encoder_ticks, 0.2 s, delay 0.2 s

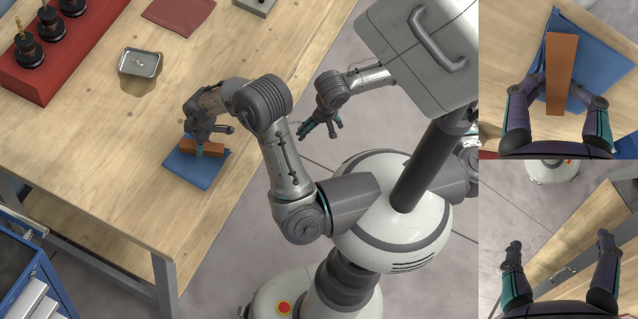R joints 92 9 91 103 -88 -91 5, 270 25 934, 1 -1 -100, 0 100 -1, 83, tips 0 -50 96, 8 49 97, -8 49 97. L joints 145 7 -23 112 14 -34 -59, 300 299 931, 0 0 -100, -91 41 0, 19, tips 0 15 95, 8 -16 97, -8 -16 97. Torso joints 312. Camera -440 510 2334, 43 -18 -88, -29 -96 5
3095,2148,3080,3225,1046,1011,2102,83,0,-50,96,8,49,97,-8,49,97,3693,2127,1788,3320,2210,1666,1380,19,0,15,95,8,-16,97,-8,-16,97,312

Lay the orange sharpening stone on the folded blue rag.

3095,2148,3080,3225,1046,1011,2101,83,0,-50,96,8,48,97,-8,49,97,3675,2135,1796,3323,2212,1688,1379,5,0,-8,84,8,3,89,-8,3,89,312
